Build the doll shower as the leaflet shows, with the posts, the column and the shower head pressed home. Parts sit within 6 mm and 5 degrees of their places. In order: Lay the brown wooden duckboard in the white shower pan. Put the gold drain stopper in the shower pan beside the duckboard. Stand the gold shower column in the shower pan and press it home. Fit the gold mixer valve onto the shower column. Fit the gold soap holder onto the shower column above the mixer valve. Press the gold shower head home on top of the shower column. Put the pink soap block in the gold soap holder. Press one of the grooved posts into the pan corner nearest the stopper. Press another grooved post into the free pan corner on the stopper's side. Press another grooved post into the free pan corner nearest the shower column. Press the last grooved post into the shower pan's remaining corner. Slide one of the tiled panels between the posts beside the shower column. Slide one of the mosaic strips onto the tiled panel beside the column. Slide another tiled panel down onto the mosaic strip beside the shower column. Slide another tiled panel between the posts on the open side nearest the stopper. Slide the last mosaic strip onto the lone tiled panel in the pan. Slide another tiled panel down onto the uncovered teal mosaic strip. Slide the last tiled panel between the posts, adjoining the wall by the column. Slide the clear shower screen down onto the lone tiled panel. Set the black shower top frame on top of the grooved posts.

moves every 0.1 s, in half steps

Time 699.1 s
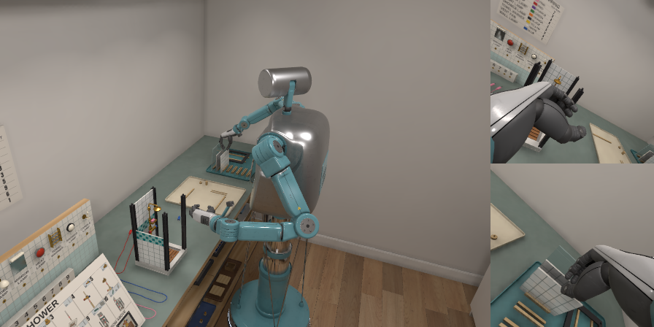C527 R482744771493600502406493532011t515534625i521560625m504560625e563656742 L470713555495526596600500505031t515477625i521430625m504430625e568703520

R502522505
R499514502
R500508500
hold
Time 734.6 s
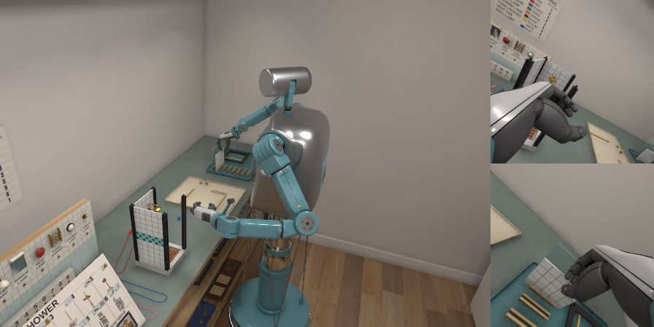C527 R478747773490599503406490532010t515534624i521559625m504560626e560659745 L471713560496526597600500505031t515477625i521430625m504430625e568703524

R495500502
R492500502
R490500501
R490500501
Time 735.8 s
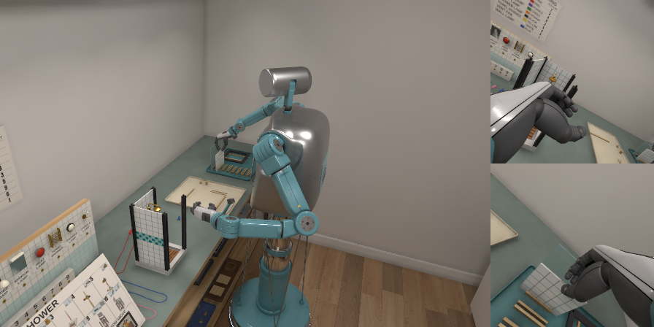C527 R474747774490599503406490532010t515534624i521559625m504560626e556660745 L471713560496526597600500505031t515477625i521430625m504430625e568703524

hold
R497500501
hold
hold
Rm500501500
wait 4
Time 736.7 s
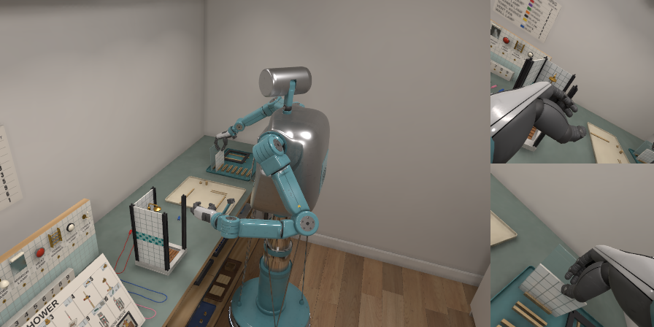C527 R473747774490599503406490532010t515534624i521559625m504559625e556661744 L471713560496526597600500505031t515477625i521430625m504430625e568703524

R499502502
R499506502m500502500
R499510502
R499514502
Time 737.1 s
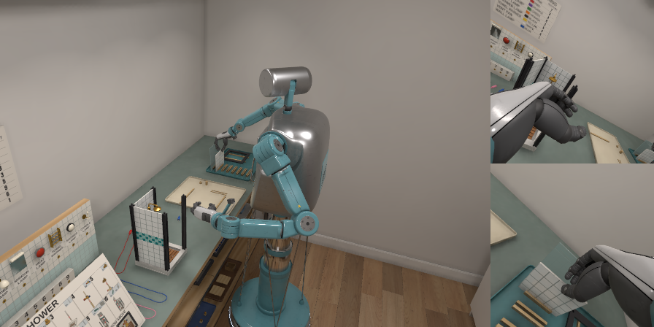C527 R473748774490599503406489532010t515534624i521559625m504559625e555661744 L471713560496526597600500505031t515477625i521430625m504430625e568703524

R499500502
R498496499m500502501
hold
hold
hold
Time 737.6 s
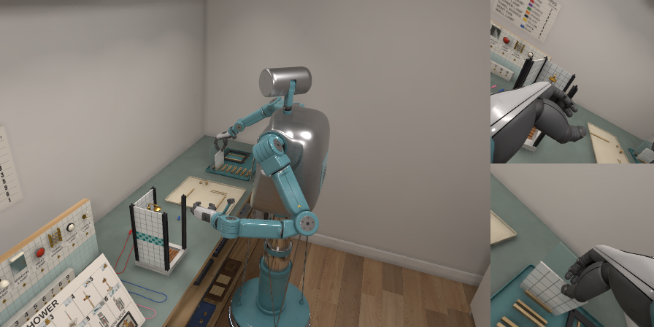C527 R473748774490599503406490532011t515534624i521559625m504560625e555662744 L471713560496526597600500505031t515477625i521430625m504430625e568703524

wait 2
R501500498
Rt500498500i500502500m500503500
R504498497
R506498497t500497500i500503500m500504500
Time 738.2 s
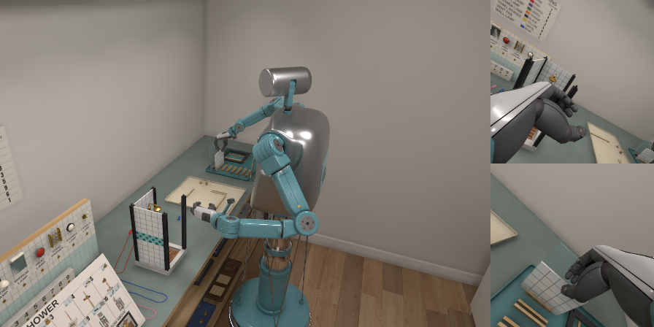C527 R473748774490599503406490532012t515533624i521560625m504561625e556661744 L471713560496526597600500505031t515477625i521430625m504430625e568703524

R509498496501500503500t500494500i500507500m500508500
R508500498502500505500t500497500i500503500m500502500
R506500497t500493500i500507500m500505500
R505500496501500503500
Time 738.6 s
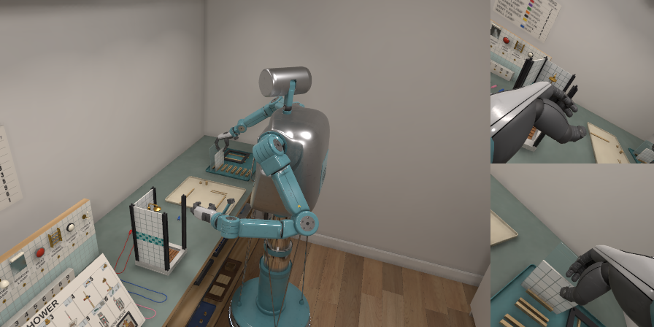C527 R475748774488599504406487532022t515529624i521565625m504567625e558660745 L471713560496526597600500505031t515477625i521430625m504430625e568703524

hold
hold
hold
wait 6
R499502502
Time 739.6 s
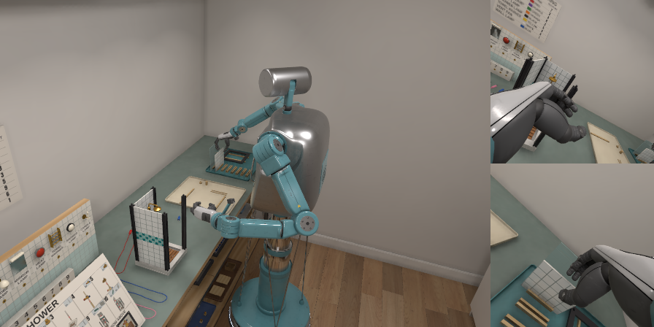C527 R475748773487599504406487532030t515524624i521570625m504570625e559661745 L471713560496526597600500505031t515477625i521430625m504430625e568703524

R497506505
R495508504
R497510501
R498510499
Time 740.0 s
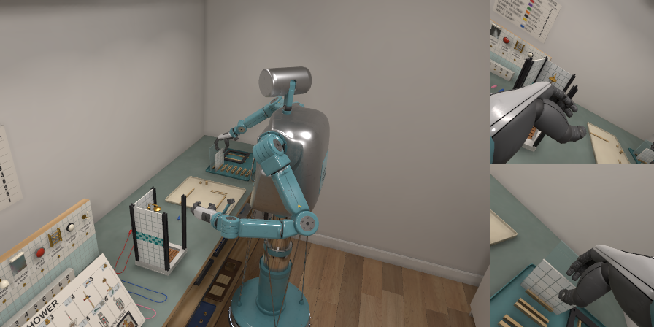C527 R475749774487599504406486532030t515524624i521570625m504570625e557661745 L471713560496526597600500505031t515477625i521430625m504430625e568703524

R500512500
R500512500
R498496499m500501500
R498494499
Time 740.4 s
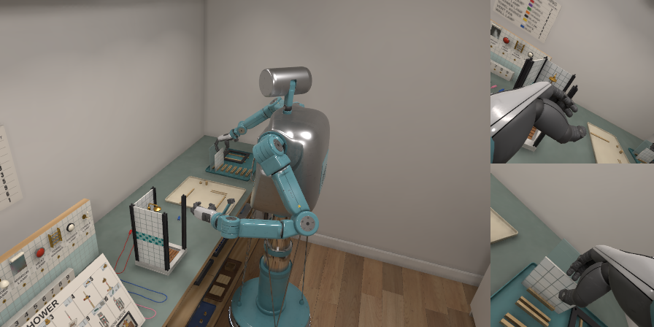C527 R475750774487599504406486532030t515524624i521570625m504569625e557662744 L471713560496526597600500505031t515477625i521430625m504430625e568703524

hold
Rm500502500
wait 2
R501500498
R503502499
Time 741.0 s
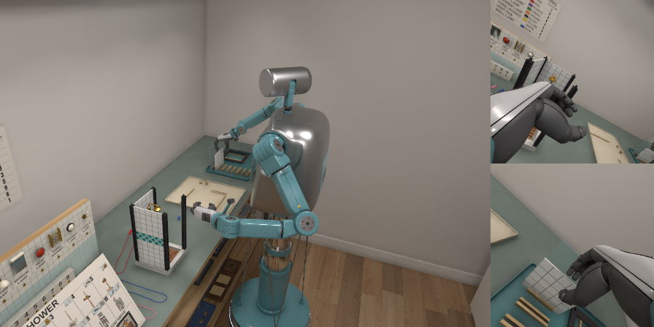C527 R475750774487599504406486532031t515524624i521570625m504570625e557662744 L471713560496526597600500505031t515477625i521430625m504430625e568703524

R504504497
R503506499
R501506498t500501500
R500506500t501505500i500498500m500498500
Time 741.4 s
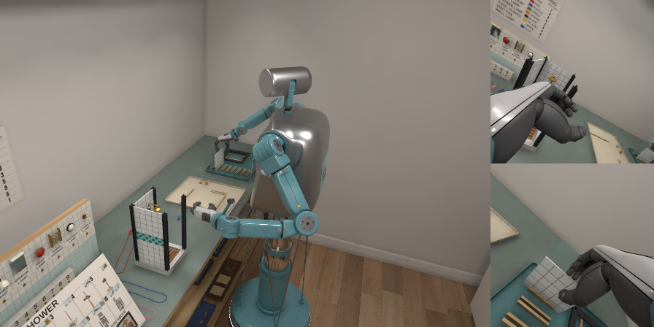C527 R475751774487599504406486532031t515524624i521570625m504571625e557662744 L471713560496526597600500505031t515477625i521430625m504430625e568703524

R500508500t501509498i500495499m500497499
R500510500t501511498i500493499m500496499
R500508500t500507498i500495499
R500508500t500506499i500496499m500497500
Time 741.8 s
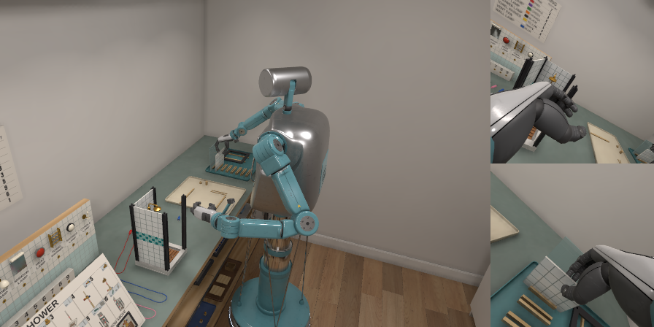C527 R475752774487599504406486532016t516534623i521563624m504567624e556663744 L471713560496526597600500505031t515477625i521430625m504430625e568703524

R499508497t500505499i500496499m500497500
hold
Rt500503500i500497500m500497500
Rt499493503i500505502m500501501
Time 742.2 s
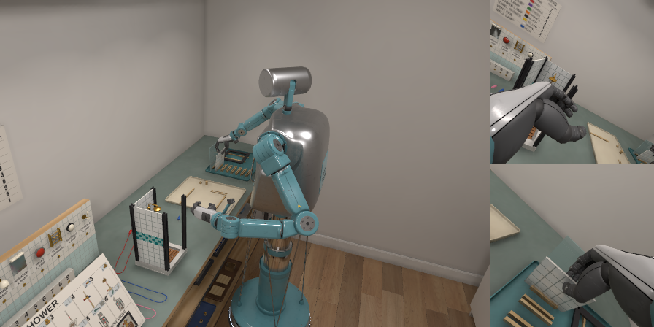C527 R475753773487599504406487532008t516538622i521560623m504564624e556663744 L471713560496526597600500505031t515477625i521430625m504430625e568703524

Rt499493502i500505502
Rt499495502i500503502m500500501
R497500501t500503500i500496500m500496500
R495498502t500504500m500495500
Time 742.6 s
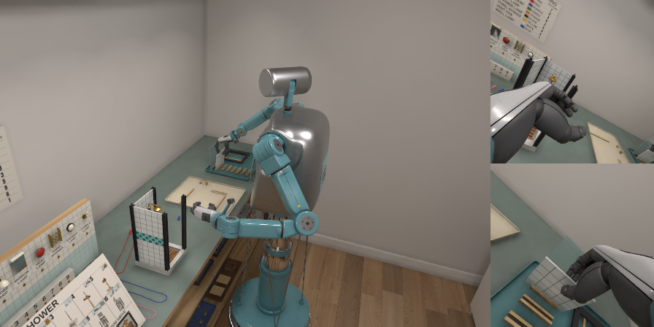C527 R475753773487599504406487532017t515532624i521564626m504565625e555663744 L471713560496526597600500505031t515477625i521430625m504430625e568703524

R495498502t500505500i500494500m500495500
R496500503i500495500m500495500
Rt500503500i500495500m500495500
R499500502t500503500i500494500m500495500
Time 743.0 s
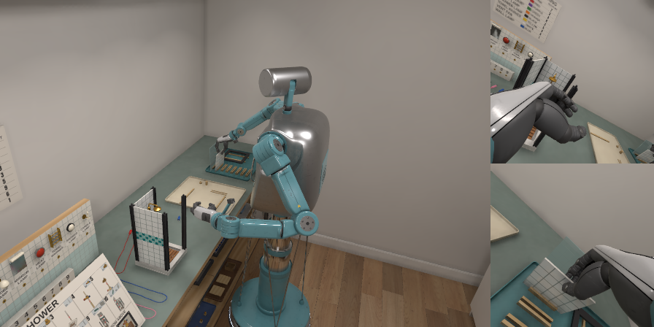C527 R474753774487599504406486532004t515538624i521556626m504557625e555664744 L471713560496526597600500505031t515477625i521430625m504430625e568703524

Rt500504500i500495500m500495500
R500500500t500499500i500499500m500495500
Rt500503498i500497498m500499499
Rt501508497i499495498m500499499
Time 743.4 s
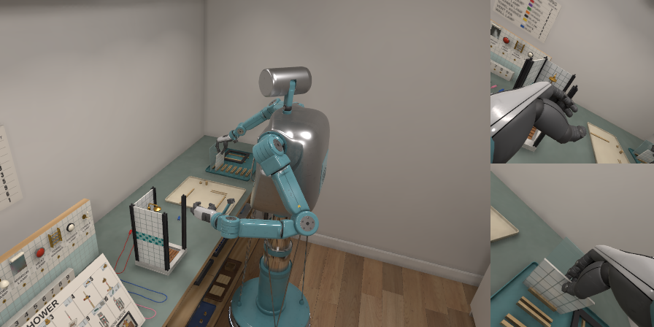C527 R474753774487599504406486532001t515537625i521554626m504554626e555664743 L471713560496526597600500505031t515477625i521430625m504430625e568703524

Rt501514495i499493497m500499498
Rm500498498
R500498500t501511496i500492497m500497498
R500494500
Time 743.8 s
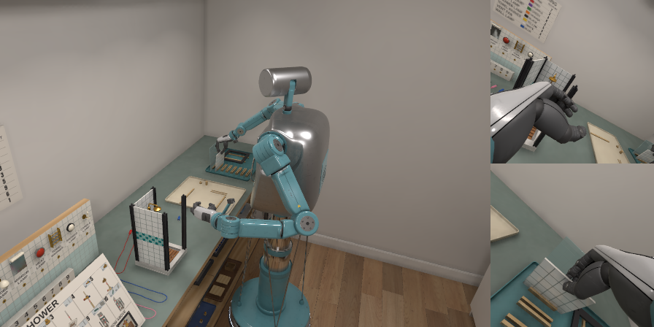C527 R474753774487599504406487532000t515540624i521554625m504555625e555664743 L471713560496526597600500505031t515477625i521430625m504430625e568703524

R500488500t501510497
R500482500
R502476496
R507468492
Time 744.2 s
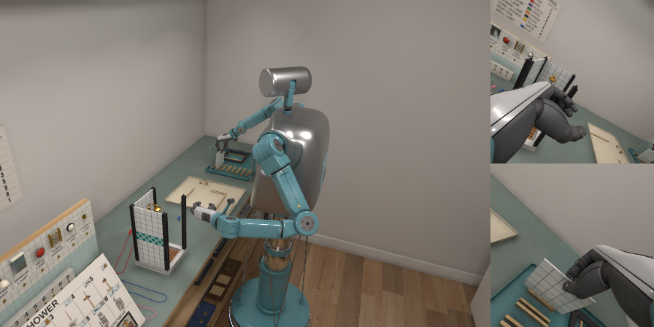C527 R474750773487599504406487532000t515539624i522554625m504554625e556662744 L471713560496526597600500505031t515477625i521430625m504430625e568703524

R511460488
R516456479
R516452470500498500500
R513450459500494500500
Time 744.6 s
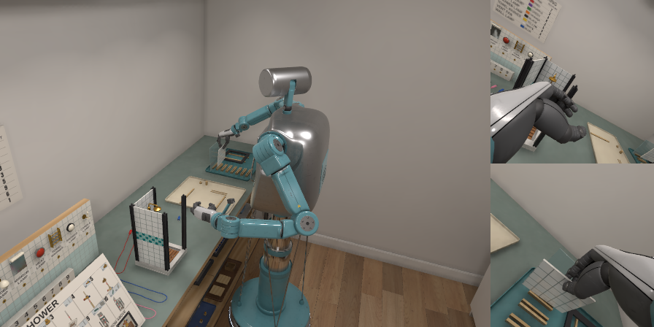C527 R477740769487599504406486532000t515539624i522553625m504554625e566658746 L471713560496526597600500505031t515477625i521430625m504430625e568703524

R507450449500490500500
R498454440498486499500
R490454431498484499500
R483454422499480497500
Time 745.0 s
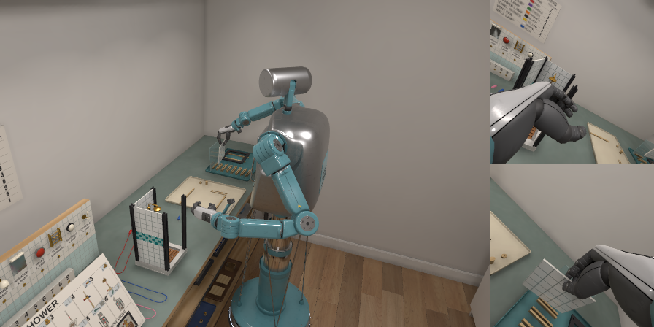C527 R477730757487599503404487523000t515539624i522553625m504554625e572655747 L471713560496526597600500505031t515477625i521430625m504430625e568703524

R478454418501478498500
R477454417501476498500
R478456418498476499500e486484501
R478456418498476499500
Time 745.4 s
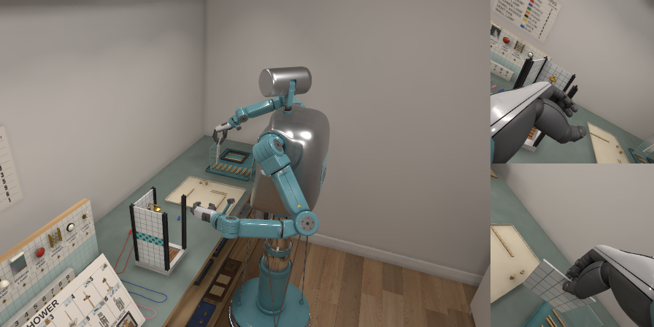C527 R473722742488599502401488509000t515539624i522553625m504554625e570652747 L471713560496526597600500505031t515477625i521430625m504430625e568703524

R478454418501476498500
R479452416499478497500
R478452418498478499500
R478454418500476500500
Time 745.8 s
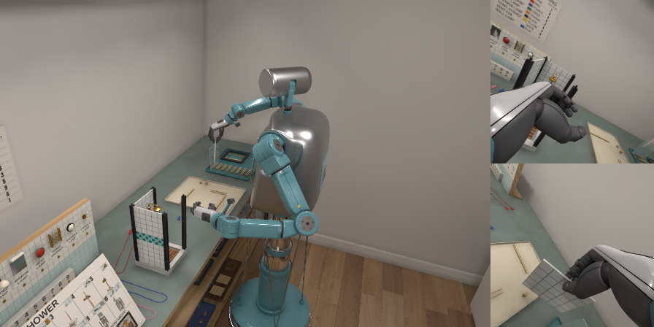C527 R468710722489599499401489490000t515539624i522553625m504554625e565650747 L471713560496526597600500505031t515477625i521430625m504430625e568703524

R478452418501476498500
R477452417499478497500e454480493
R476452419498478499500
R477454417500476500500
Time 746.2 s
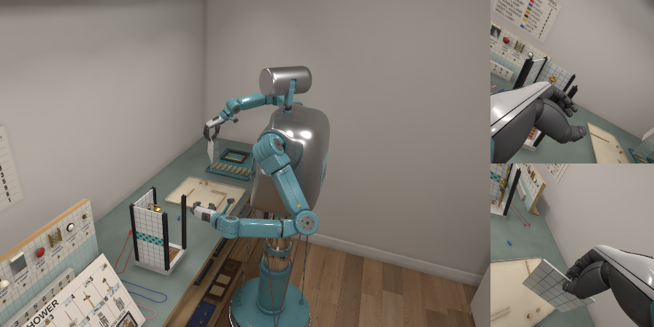C527 R463700704490599498404490473000t515539624i522553625m504554625e555646746 L471713560496526597600500505031t515477625i521430625m504430625e568702524

R479456416501476498500
R478454418498478499500
R478454420498478499500e443474478
R478454420501476498500
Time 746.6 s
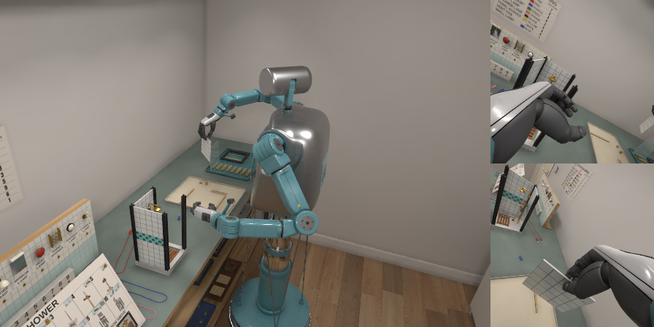C527 R459691687491600496410490457000t515539624i522553625m504554625e543642742 L471713560496526597600500505031t515477625i521430625m504430625e568703524

R478452418500476500500t502511496
R478454418500478500500
R478454418500478500500
R478452418500478500500e441472457 Le500502500
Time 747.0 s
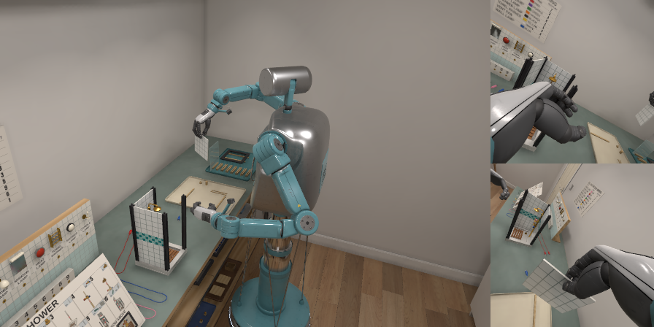C527 R454681669493600495419491443000t515540624i522553625m504555625e530638735 L471713560496526597600500505031t515477625i521430625m504430625e568703524

R480454423499478497500
R482460433500480500500
R485468444500484500500
R489478462500490500500
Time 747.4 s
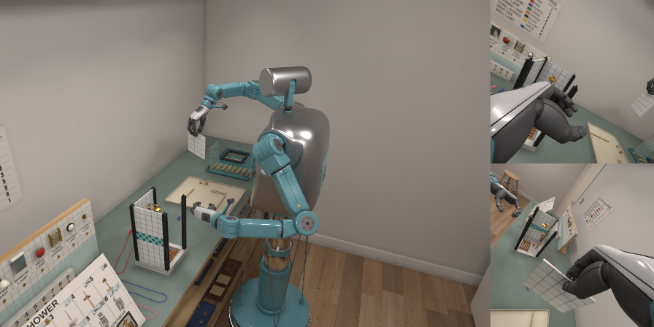C527 R450672654494600495428492431000t515540624i522553625m504555625e520633726 L471713560496526597600500505031t515477625i521430625m504430625e568703524

R494486477500494500500
hold
R498498499
hold
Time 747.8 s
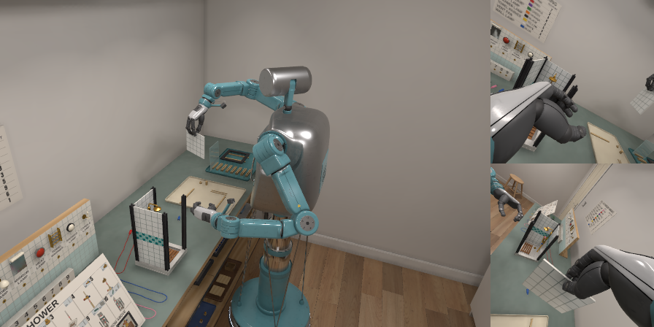C527 R450671651494600495430492429000t515540624i522553625m504555625e518633723 L471713560496526597600500505031t515477625i521430625m504430625e568703524

R500500500
B500501502
B502506512
B503513527
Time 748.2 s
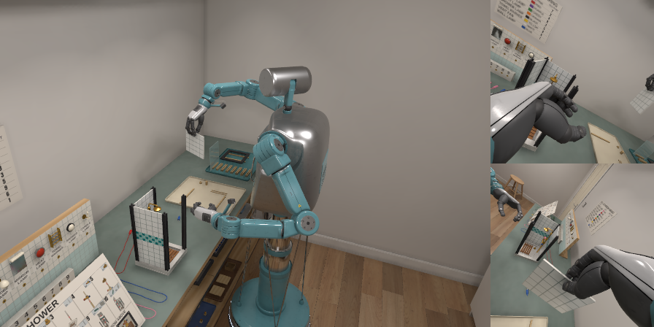C527 R449671649494600494431492429000t515540624i522553625m504554625e516633722 L471712558494526596600500506031t515477625i521430625m504430625e569703524

B505521542
B506527554
B507532562
B507534566
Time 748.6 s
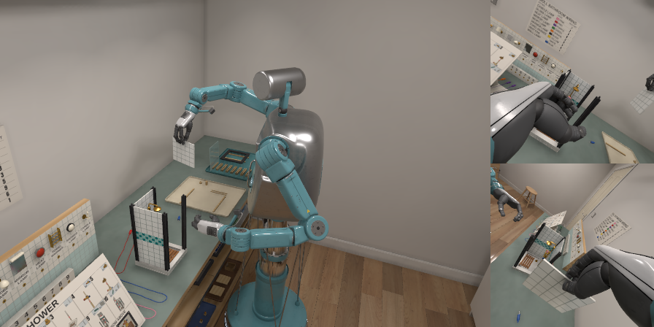C527 R439671625495600494441492420000t515540624i522553625m504555625e493633703 L474713538481526595598500519031t515477625i521430625m504430625e577703516

B507533567
B507531564
B506528557
B505523546
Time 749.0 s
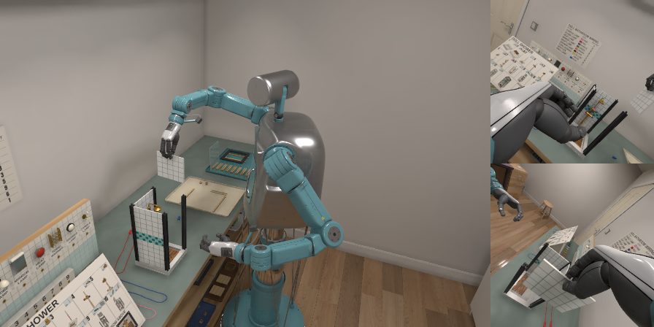C527 R431671583497600493460492409000t515540624i522553625m504555625e469633676 L485713506461526588591500541031t515477625i521430625m504430625e588703508

B503516532
B502508517
hold
hold
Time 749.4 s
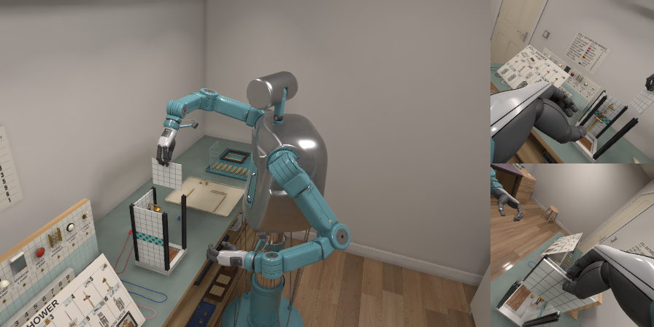C527 R431671571497600493466492406000t515540624i522553625m504555625e463633666 L489713497455526586589500546031t515477625i521430625m504430625e593703506

hold
hold
hold
hold
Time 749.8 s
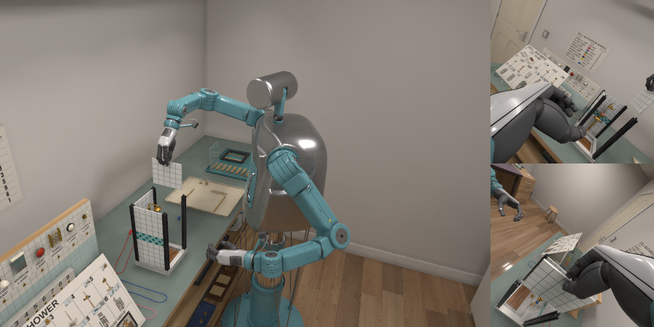C527 R431671572497600493466492406000t515540624i522553625m504555625e463633666 L489713498455526586589500546031t515477625i521430625m504430625e592703507

hold
E503500
E519500
E548500
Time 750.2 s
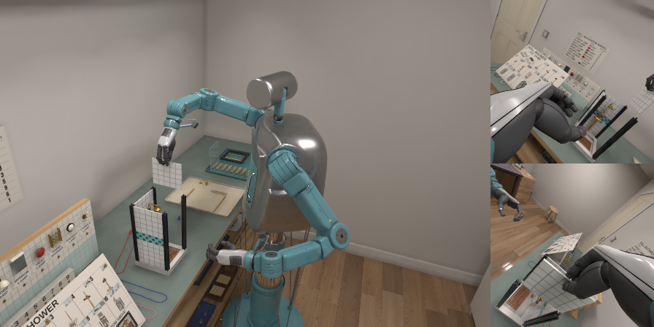C527 R431671572497600493466492406000t515540624i522553625m504555625e463633666 L489713498455526586589500546031t515477625i521430625m504430625e592703507

E581500
E607500
E618500
E611500
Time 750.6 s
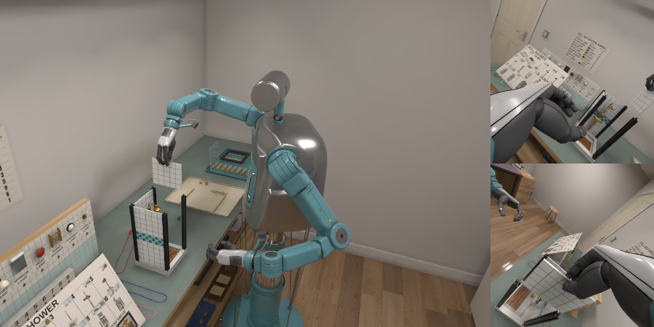C527 R431671572497600493466492406000t515540624i522553625m504555625e463633666 L489713498455526586589500546031t515477625i521430625m504430625e592703507

E587500
E552500
hold
hold
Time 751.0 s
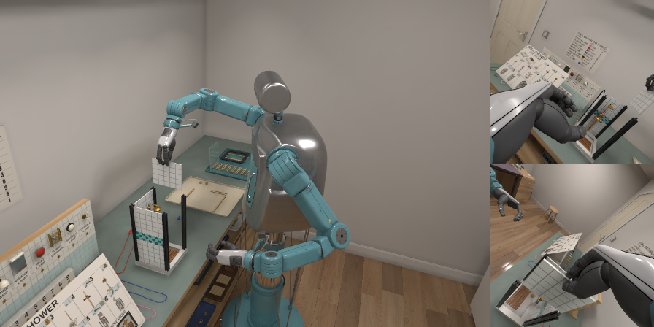C527 R431671572497600493466492406000t515540624i522553625m504555625e463633666 L489713498455526586589500546031t515477625i521430625m504430625e592703507

hold
hold
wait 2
R500502500
R500504500
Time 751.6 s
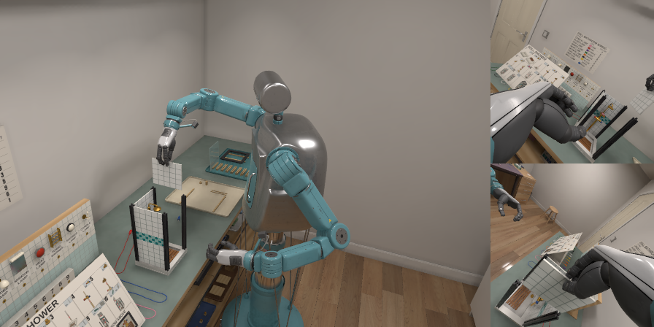C527 R431671572497600493466492406000t515540624i522553625m504555625e463633666 L489713498455526586589500546031t515477625i521430625m504430625e592703507

R500508500498502498500
R500510500498504498500
R500512500498504498500
R500512502
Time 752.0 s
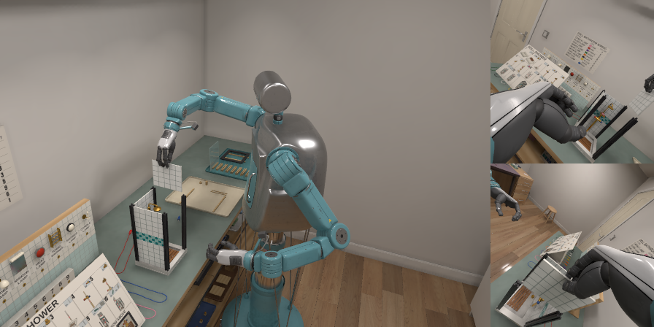C527 R431673572498600491464491407000t515540624i522553625m504555625e463634666 L489713498455526586589500546031t515477625i521430625m504430625e592703507

R500510502498502498500
R500506500
hold
hold
